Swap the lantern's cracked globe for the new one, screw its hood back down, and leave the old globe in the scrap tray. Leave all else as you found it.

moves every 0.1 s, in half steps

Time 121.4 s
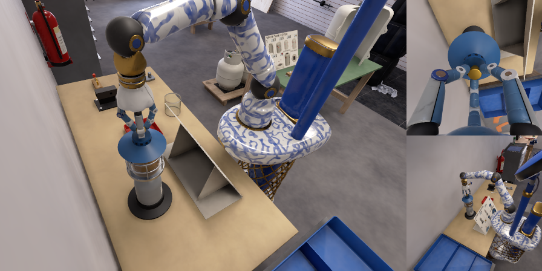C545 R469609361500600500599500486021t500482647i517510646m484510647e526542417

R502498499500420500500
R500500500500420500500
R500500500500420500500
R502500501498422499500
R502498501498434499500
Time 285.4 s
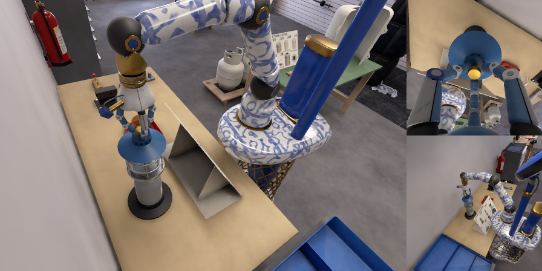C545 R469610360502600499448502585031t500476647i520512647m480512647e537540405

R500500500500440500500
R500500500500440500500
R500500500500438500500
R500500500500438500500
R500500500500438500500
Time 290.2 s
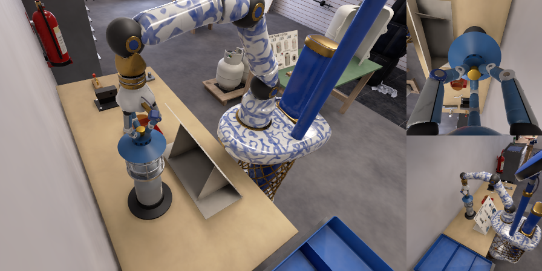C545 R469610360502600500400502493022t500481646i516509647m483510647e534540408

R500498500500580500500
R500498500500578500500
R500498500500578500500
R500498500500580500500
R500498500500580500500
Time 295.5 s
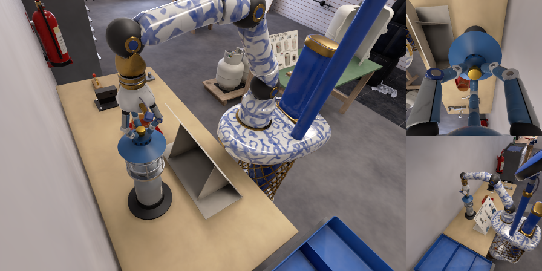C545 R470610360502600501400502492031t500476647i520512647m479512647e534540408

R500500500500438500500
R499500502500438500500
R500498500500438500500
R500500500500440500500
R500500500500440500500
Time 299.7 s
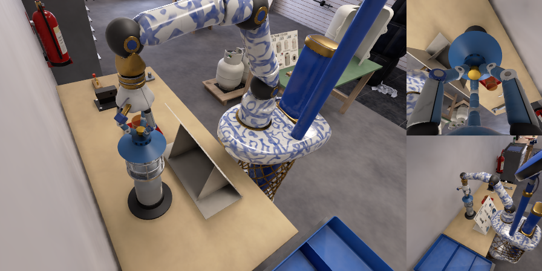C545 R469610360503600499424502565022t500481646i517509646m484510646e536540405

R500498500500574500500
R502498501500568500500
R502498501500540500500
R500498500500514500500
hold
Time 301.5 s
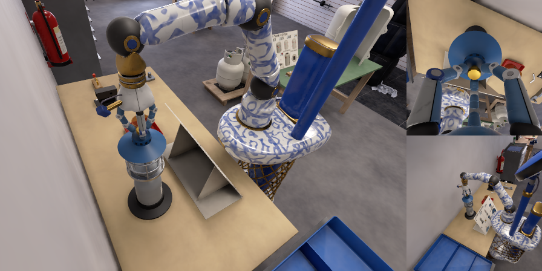C545 R469610360502600498461502592030t500477646i520512647m480512647e537540404

Rt500503500i497498500m503498500
Rt500504500i496497500m504497500
Rt500504500i496497500m504497500
Rt500504500i495497500m505497500
Rt500502499i497499498m503499498
Rt500505497i493496496m507496496
Rt500508496i489494494m511494494
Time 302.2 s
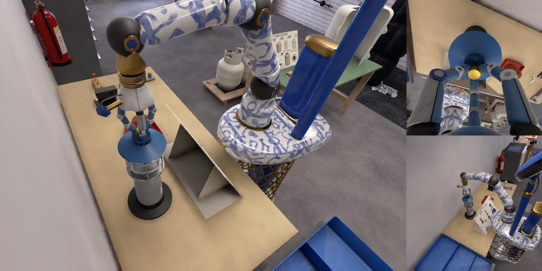C545 R469610360502600498461502592023t500481646i517510647m483510647e537540404

hold
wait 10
R502500501500502500500
R502500501500514500500
R500498500502526501500
R500498500502530501500
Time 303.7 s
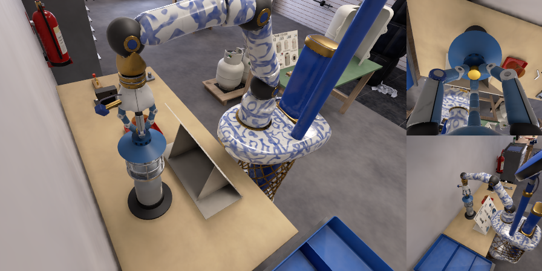C545 R469610360502600499471502596021t500481646i517509646m484509646e537540404

R500500500500530500500
R500500500500530500500
R500498500501532498500
R500498500501532498500
R500500500500530500500
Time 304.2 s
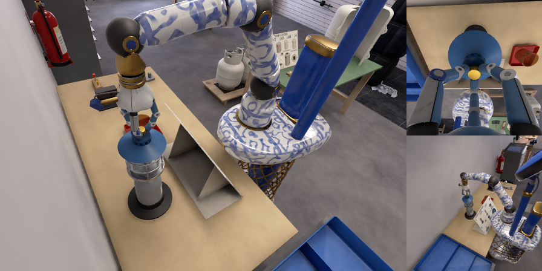C545 R469610360502600499500501600021t500481646i517509646m484510646e538540403

R502500501500530500500
R500498500500532500500
R500500500502532501500i488495495m509493495
R500500500502530501500t500506498i490497496m508494496
R500498500501530498500
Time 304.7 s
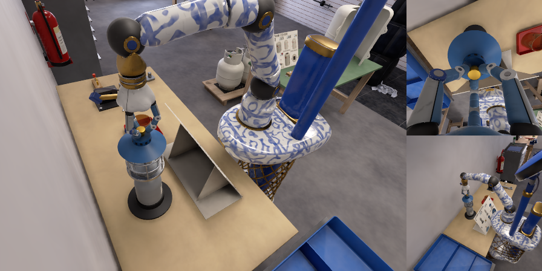C545 R469610360502600499528501596021t500481646i516509646m484509646e539540402

R500500500500530500500i490496495
R500500500500530500500m509494495
R502498501500530500500
R500500500501532498500
R500500500500528500500t500507497i489495495m509493495
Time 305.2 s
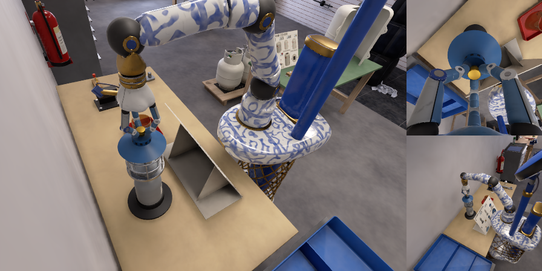C545 R469610360502600498554501584021t500481646i516509646m484509646e539540401

R500500500500516500500
Rm510493495
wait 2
Rt500505498i492497497m507495497
Rt500502499i498499499m502499499
Rt500499500i501500500m499500500
Rt500499500i501501500m499501500
Rt500498500i501501500m498501500
Rt500497500i502501500m498501500
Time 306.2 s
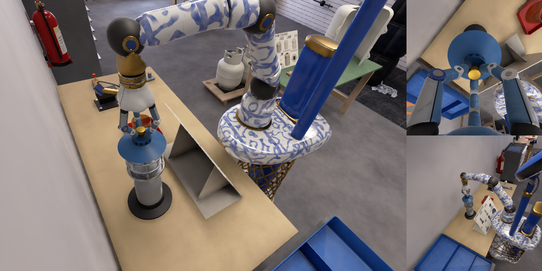C545 R469610360502600498560501580025t500480646i518510647m482510647e539540400

Rt500496500i503502500m497501500
Rt500498500
Rt500499500m498501500
Rt500499500
Rm499501500
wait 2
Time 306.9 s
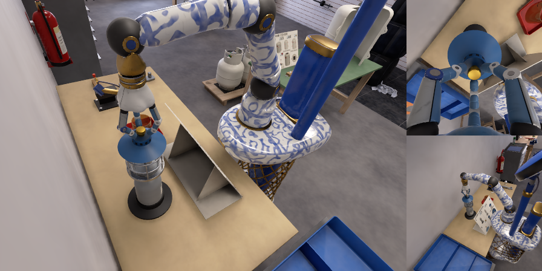C545 R469610360502600498560501580033t500475646i521512647m479512647e539540400

R500500500500494500500
R500500500500472500500
R500498500500450500500
R499498502498440501500
R499500502498438501500
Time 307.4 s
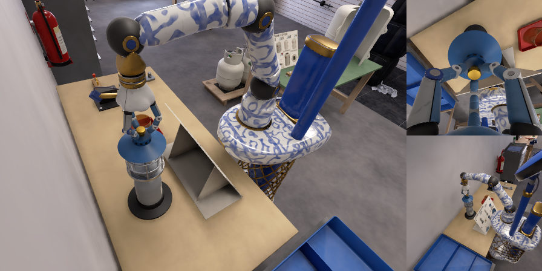C545 R469610360502600498527502596033t500475646i521512647m479512647e539540402

R500500500500438500500
R500500500500438500500
R500500500498438501500
R502498501498438501500
R499498502500440500500
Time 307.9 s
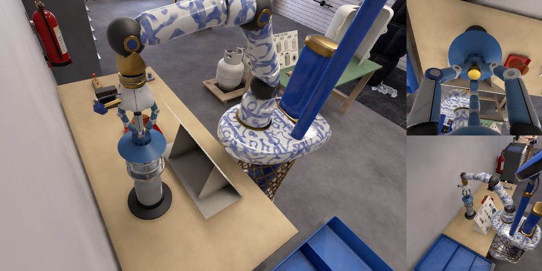C545 R469610360502600498469502595033t500475646i521512647m479512647e538540404

R500500500500440500500
R500500500498438499500
R499500502498438501500
R500500500499438502500
R500500500500438500500
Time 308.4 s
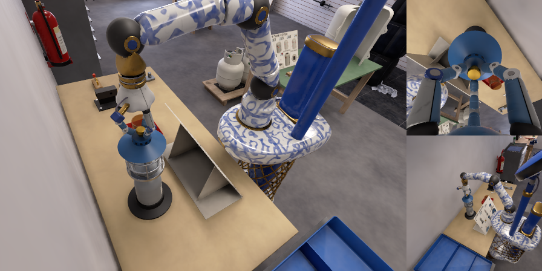C545 R469610360502600499422502563033t500475646i521512647m479512647e536540405

R500498500500438500500
R500498500498438501500
R502500499498438501500
R500500500500440500500
R500500500500440500500
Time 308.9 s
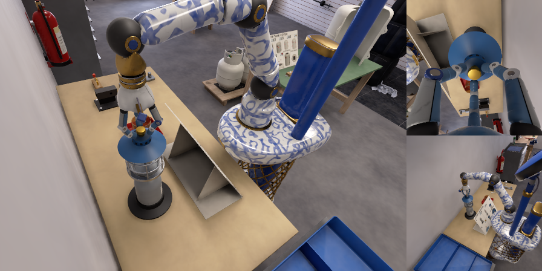C545 R469610360502600500401502510033t500475646i521512647m479512647e535540407

R500500500500438500500
R499498502498438499500
R500500500498438499500
R500500500499438502500
R500500500499440502500
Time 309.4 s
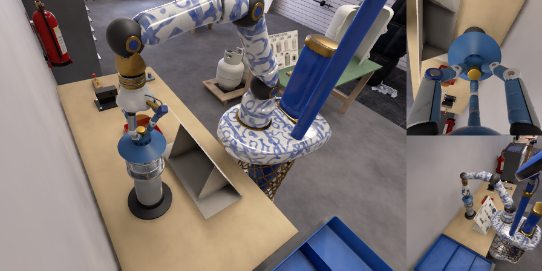C545 R470610360501600500412501453033t500475646i521512647m479512647e534540409

R500498500500440500500
R500500500500438500500
R500500500498444499500
R499500502498466499500
hold
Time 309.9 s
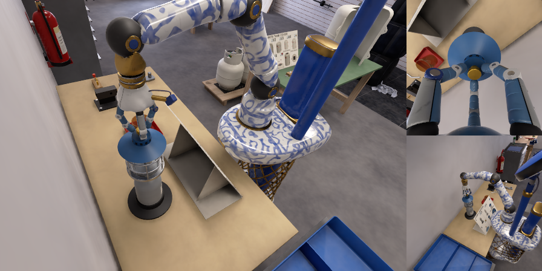C545 R469610361502600500440501420033t500475646i521512647m479512647e532540410

R500500500
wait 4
Rt500503500i497498500m503498500
Rt500504500i496498500m505497500
Rt500504500i496498500
Rt500504500i495497500m505497500
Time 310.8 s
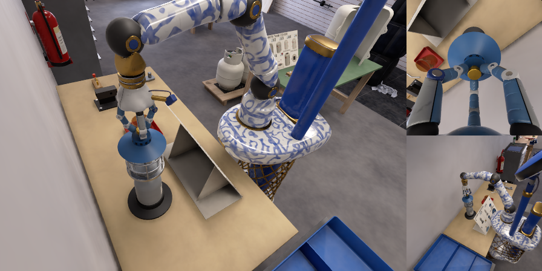C545 R469610361502600500440501420026t500479646i518510647m482510647e532540411

Rt500504500i495497500m505497500
Rt500500501i499499499m502499499
R500500500t500503499i495497497m505497497
Rt500506497i491495495m510495495
Rt500508496i488493494m512493494
Rt500508496
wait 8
R500500500500508500500
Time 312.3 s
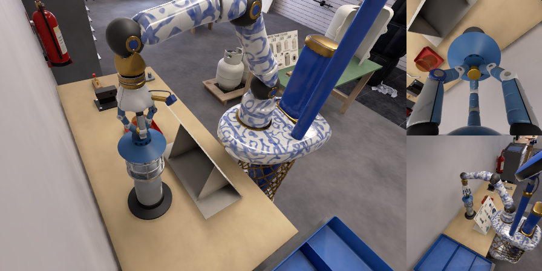C545 R469610361502600500440501420021t500481646i516509646m484509647e532540410

R500500500502536501500
R500498500502564501500
R500498500500578500500
R502500501501580498500
R502500501501580498500
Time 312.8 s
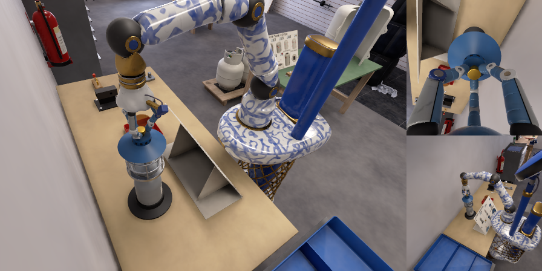C545 R469610361502600500407502464021t500481646i517509646m484509647e534540409

R500500500502580499500
R502498501502580499500
R502500501500580500500
R500500500500580500500
R500498500502580499500
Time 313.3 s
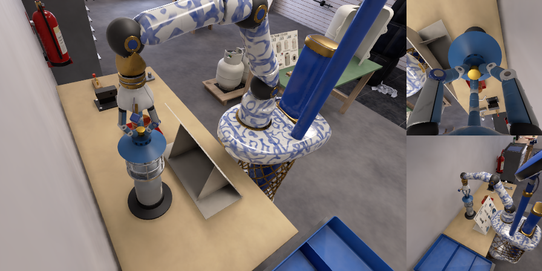C545 R469610360502600499407502537021t500481646i517508646m484509647e535540406

R500498500502580499500
R502500501500578500500i488496495
R502500501500578500500
R500498500502580499500
R500498500502580499500
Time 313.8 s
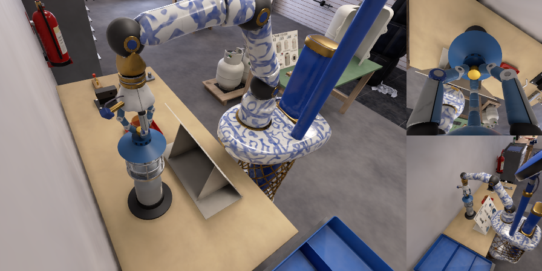C545 R469610360502600499457502590021t500481646i516509646m484509647e537540404

R500500500500580500500
R502500501500580500500
R502498501501580498500
R500500500502580499500
R500500500502580499500
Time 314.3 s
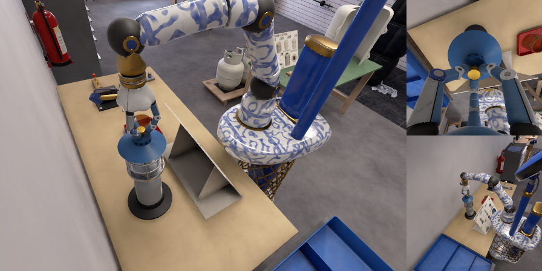C545 R469610360502600498530501595021t500481646i516509646m484509647e539540401

R500498500501572498500
R500500500500542500500
R500500500500514500500
hold
Ri489495495m510492494
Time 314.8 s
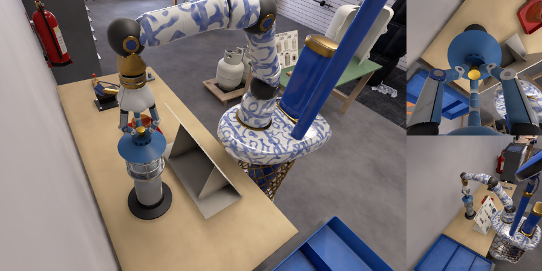C545 R469610360502600498561501580021t500481646i516509646m484509647e540540400

R500500500500500500500t500505498i492496497m508495496
Rt500502499i498499499m502499499
Rt500499500i501500500m500501500
Rt500499500i501501500m499501500
Rt500498500i502501500m499501500
Rt500497500i502501500m498501500
Rt500496500i503502500m497502500
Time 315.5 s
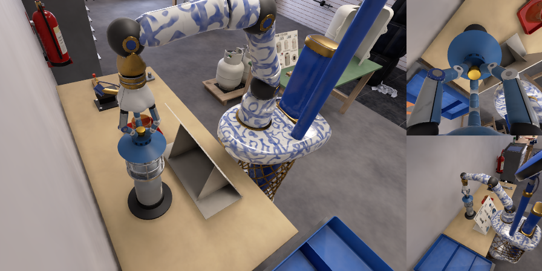C545 R469610360502600498561501580027t500478646i519510647m482510647e540540400

Rt500498500
Rt500499500m497502500
Ri501501500
hold
Rt500499500
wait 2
R500500500500494500500
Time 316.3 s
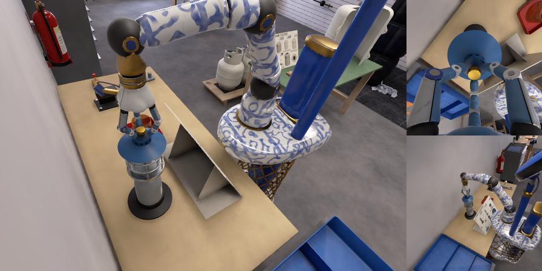C545 R469610360502600498561501580034t500475646i521512647m478513647e540540400

R500500500500472500500
R500498500500450500500
R500498500498440501500
R499500502498438501500
R499500502500438500500
